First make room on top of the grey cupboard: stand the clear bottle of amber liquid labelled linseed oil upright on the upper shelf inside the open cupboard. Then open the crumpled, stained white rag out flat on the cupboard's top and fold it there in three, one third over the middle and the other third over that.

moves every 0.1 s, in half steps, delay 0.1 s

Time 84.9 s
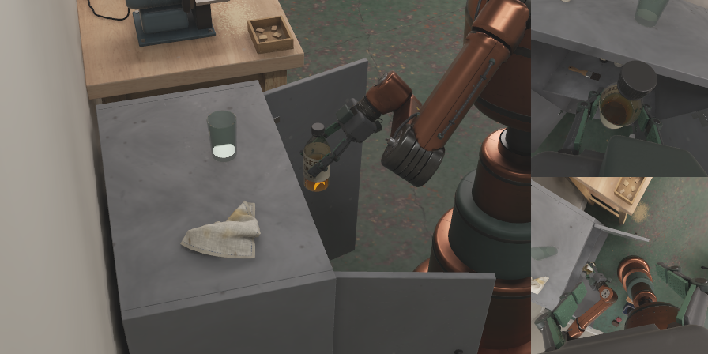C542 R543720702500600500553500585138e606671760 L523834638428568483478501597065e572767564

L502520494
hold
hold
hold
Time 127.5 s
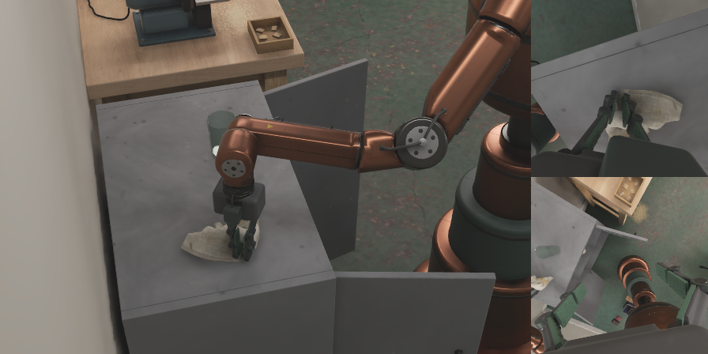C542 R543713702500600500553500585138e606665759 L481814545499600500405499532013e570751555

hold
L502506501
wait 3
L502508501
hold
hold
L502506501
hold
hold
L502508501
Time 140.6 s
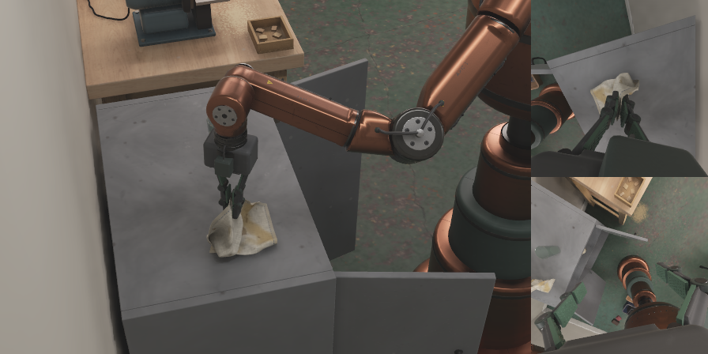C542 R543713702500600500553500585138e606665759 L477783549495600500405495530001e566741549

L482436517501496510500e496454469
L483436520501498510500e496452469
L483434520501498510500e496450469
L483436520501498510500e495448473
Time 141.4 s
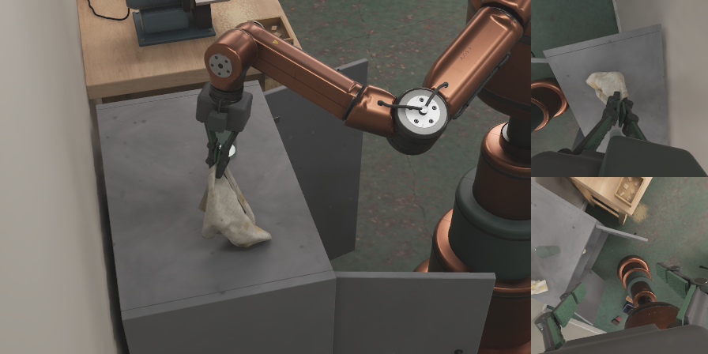C542 R543713702500600500553500585138e606665759 L470761556483599499405484526006e565724540

L481436523501498510500e491450487
L481436523501498510500
L479436525501496513500
L478434527501498513500
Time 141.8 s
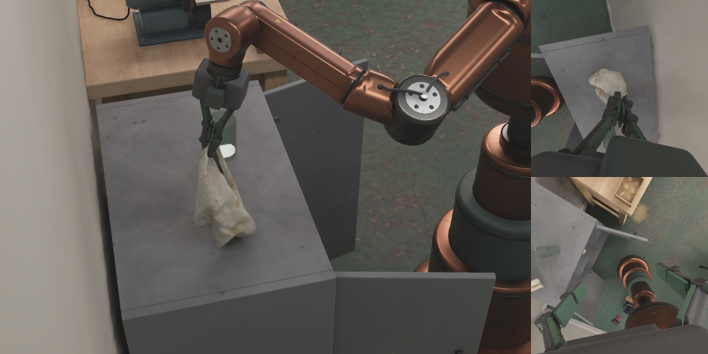C542 R543713702500600500553500585138e606665759 L467750560477597499406478524003e563716539

L478436524500498514500
L479438525500498512500
L480438528501496513500
L480438528501496513500
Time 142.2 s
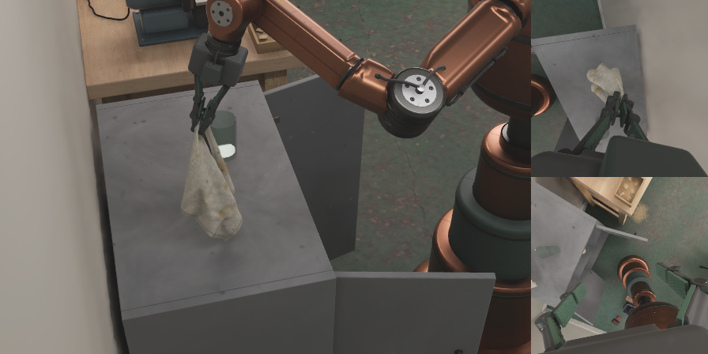C542 R543713702500600500553500585138e606665759 L462738565468595498407470522002e560713540

L478440527500496514500
L477440526499498513500
L478444524500498512500e485476509
L479450522500498512500
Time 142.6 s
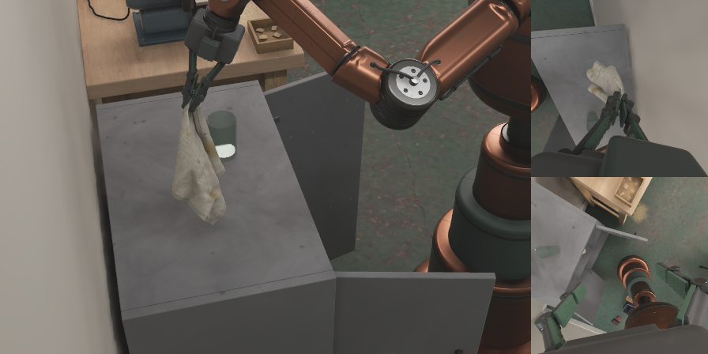C542 R543713702500600500553500585138e606665759 L459729569462593497409464521001e557710542

L484462518501498510500
L488474511
L494486506
L499494502501500503500
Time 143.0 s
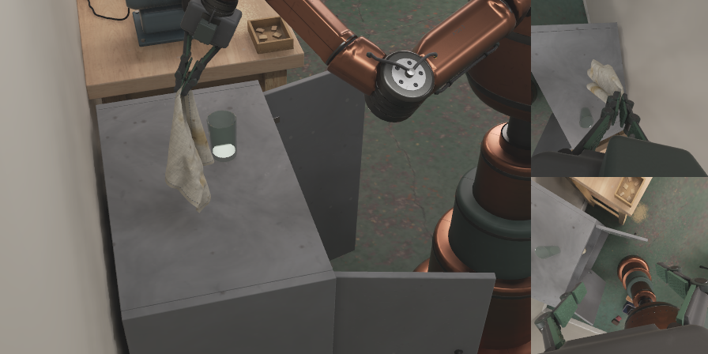C542 R543713702500600500553500585138e606665759 L456723571458591497411460520003e555707543

hold
hold
hold
hold
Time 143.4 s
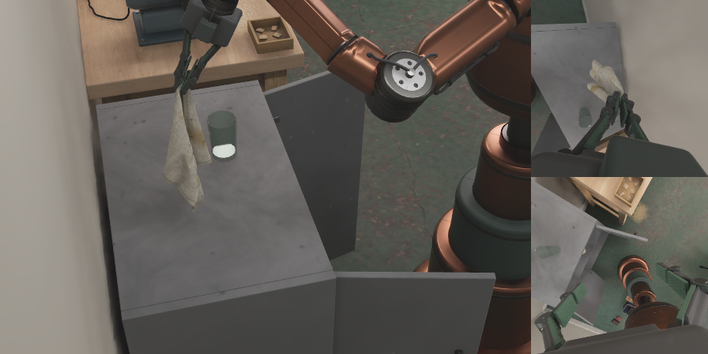C542 R543713702500600500553500585138e606665759 L456723572457590497411459520000e556708543

hold
hold
hold
hold
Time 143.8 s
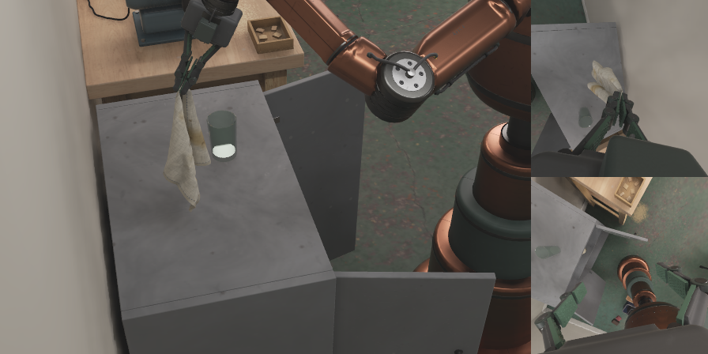C542 R543713702500600500553500585138e606665759 L456723572457590497411459520005e556708543

hold
hold
hold
hold
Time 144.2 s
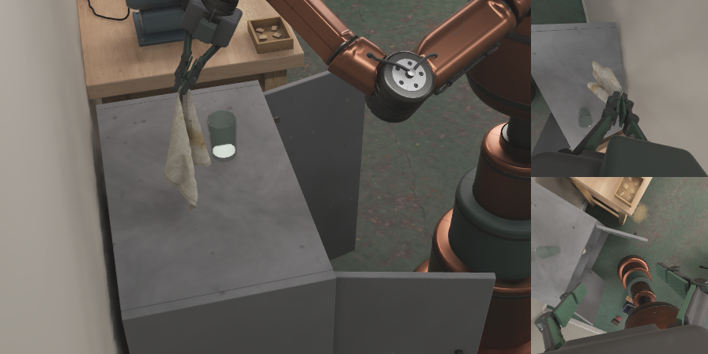C542 R543713702500600500553500585138e606665759 L456723572457590497411459520006e556708543

hold
hold
hold
hold
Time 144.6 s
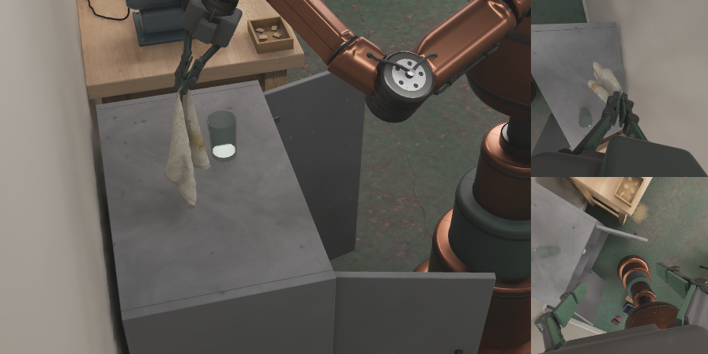C542 R543713702500600500553500585138e606665759 L456723572458591497411459520005e556708543

hold
hold
hold
hold
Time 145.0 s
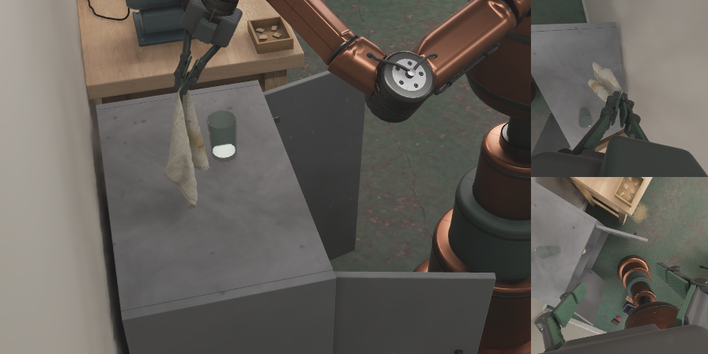C542 R543713702500600500553500585138e606665759 L456723571458591497411459520000e556708543

hold
hold
hold
hold
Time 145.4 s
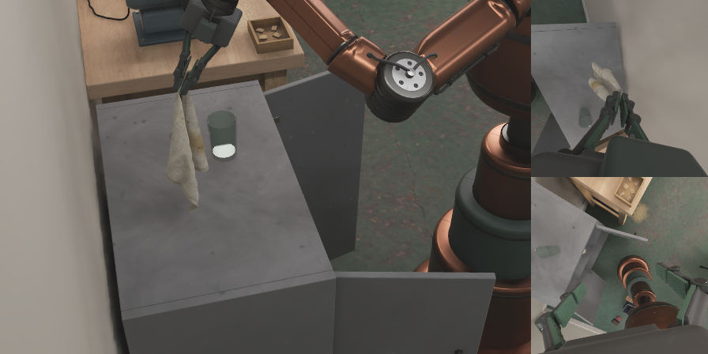C542 R543713702500600500553500585138e606665759 L456723571457590497411459520003e556708543

hold
hold
hold
hold
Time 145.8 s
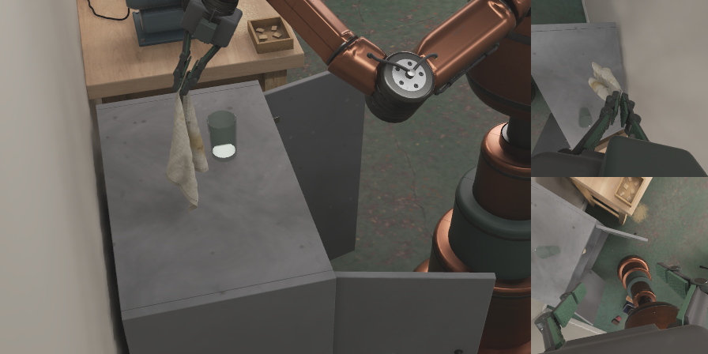C542 R543713702500600500553500585138e606665759 L456723572457590498411459520001e556708543

hold
hold
hold
hold
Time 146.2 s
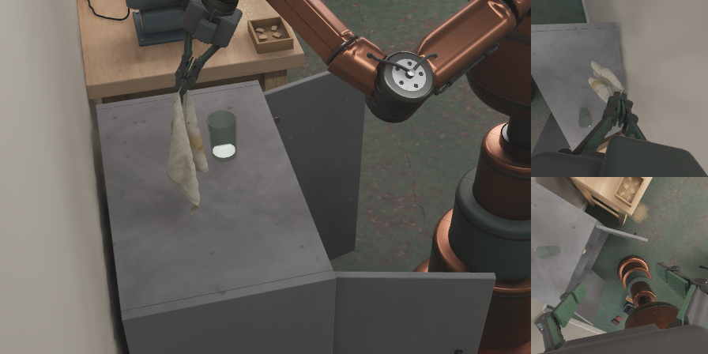C542 R543713702500600500553500585138e606665759 L456723571457590497411459520007e556708543

hold
hold
hold
hold
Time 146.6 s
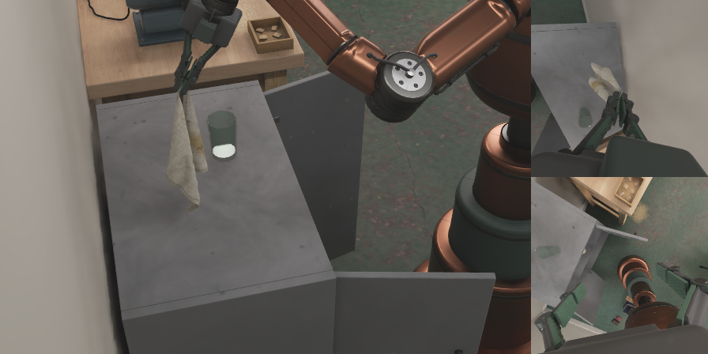C542 R543713702500600500553500585138e606665759 L456723572458590497411459520004e556708543

hold
hold
hold
hold
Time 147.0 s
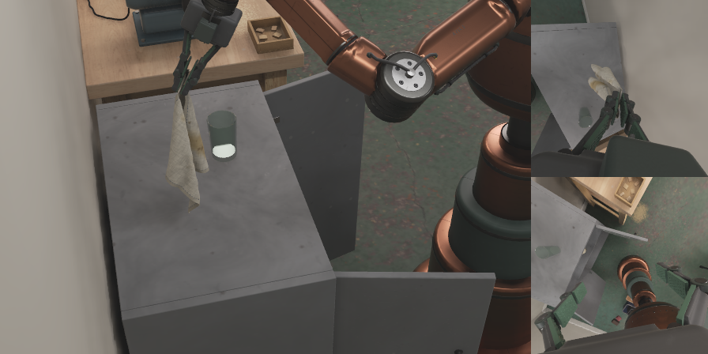C542 R543713702500600500553500585138e606665759 L456723571457590497411459520002e556708543

hold
hold
hold
hold
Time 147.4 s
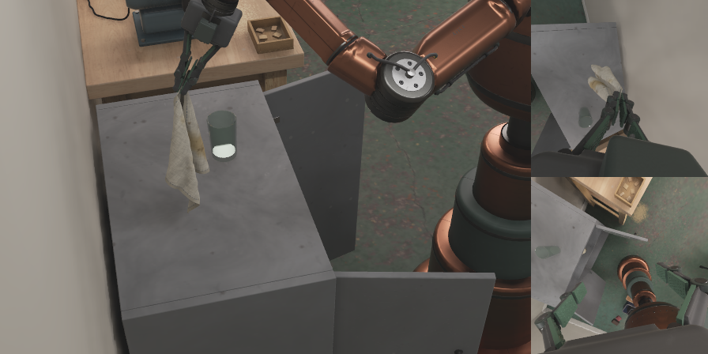C542 R543713702500600500553500585138e606665759 L456723572457590497411459520000e556708543

hold
hold
hold
hold
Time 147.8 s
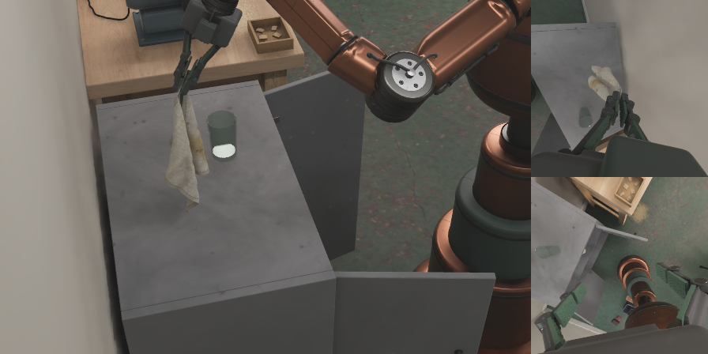C542 R543713702500600500553500585138e606665759 L456723572457590497411459520005e556708543

hold
hold
hold
hold
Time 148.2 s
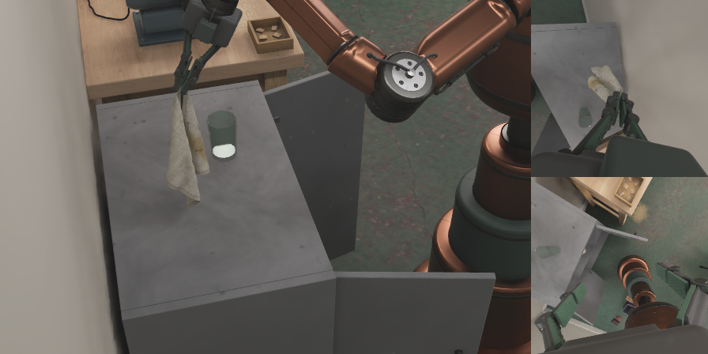C542 R543713702500600500553500585138e606665759 L456723572458590497411459520005e556708543

hold
hold
hold
hold
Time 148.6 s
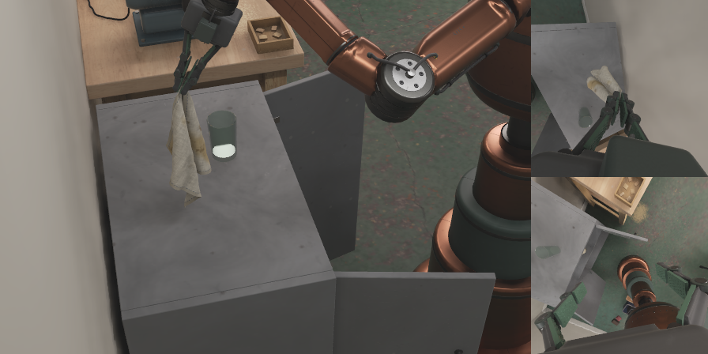C542 R543713702500600500553500585138e606665759 L456723571457590497411459520000e556708543

hold
hold
hold
hold
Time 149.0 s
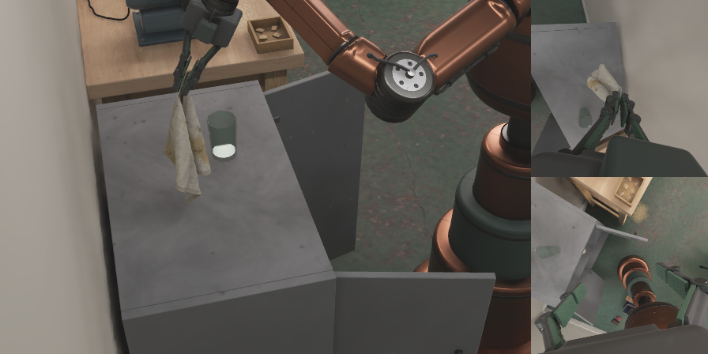C542 R543713702500600500553500585138e606665759 L456723571458591497411459520003e556708543

hold
hold
hold
hold
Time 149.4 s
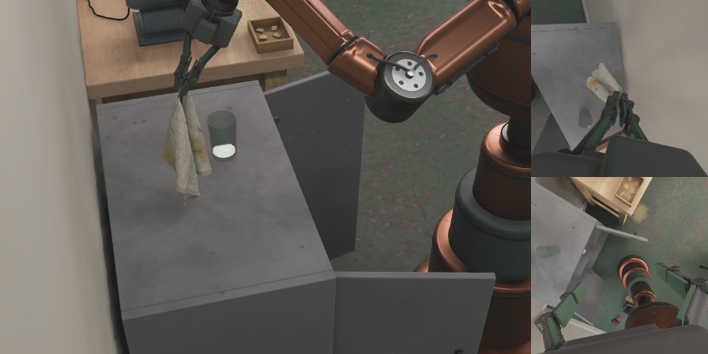C542 R543713702500600500553500585138e606665759 L456723571457590497411459520003e556708543

hold
hold
hold
hold
